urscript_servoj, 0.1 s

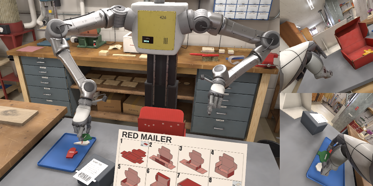R joints 75 52 -122 102 11 -44 120, 639 -216 906, 1 -1 -100, 100 4 1, 29, tips 14 19 123, 17 80 124, 7 49 69, -11 46 61. L joints -20 77 -42 131 -49 -44 118, 394 335 995, 42 -15 -89, -91 -7 -42, 34, tips 13 -16 134, 16 -86 136, 7 -47 81, -11 -44 72. Torso joints 881. Base. Camera 1429 289 1568, -86 -26 -43, -28 96 -1
servoj([1.3003, 0.9020, -2.1251, 1.7792, 0.1904, -0.7597, 2.0931]) # right
rq_move(184) # right
set_thumb([0.014, 0.019, 0.123]) # right
set_index([0.017, 0.080, 0.124]) # right
set_middle([0.007, 0.049, 0.069]) # right
set_ring([-0.011, 0.046, 0.061]) # right
servoj([-0.3531, 1.3418, -0.7304, 2.2930, -0.8479, -0.7632, 2.0618]) # left
rq_move(172) # left
set_thumb([0.013, -0.016, 0.134]) # left
set_index([0.016, -0.086, 0.136]) # left
set_middle([0.007, -0.047, 0.081]) # left
set_ring([-0.011, -0.044, 0.072]) # left
set_torso([0.881])
set_base([0.000, 0.000, 0.0000])

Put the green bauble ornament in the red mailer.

servoj([1.3242, 0.8738, -2.1391, 1.8687, 0.1839, -0.8451, 2.1179]) # right
rq_move(221) # right
set_thumb([0.014, 0.025, 0.122]) # right
set_index([0.018, 0.074, 0.122]) # right
set_middle([0.007, 0.048, 0.069]) # right
set_ring([-0.011, 0.046, 0.062]) # right
servoj([-0.3532, 1.3448, -0.7296, 2.2963, -0.8453, -0.7648, 2.0610]) # left
set_thumb([0.013, -0.017, 0.134]) # left
set_torso([0.880])
set_base([0.000, 0.000, -0.0001])
